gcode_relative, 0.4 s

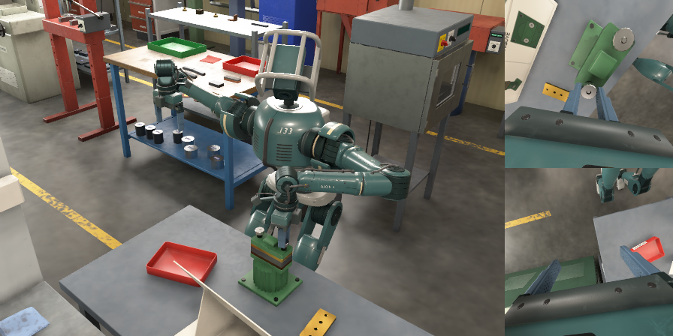R 309 -330 1165, 0 0 -100, 0 100 0, 110. L 407 280 1002, -1 0 -100, -95 -32 1, 28. Base. Camera 1287 913 1867, -66 -57 -50, -65 76 0

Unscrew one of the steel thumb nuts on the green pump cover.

T2 G91 G1 X0.4 Y0.1 Z0.1 A0.0 B0.0 C-0.4 S38.2
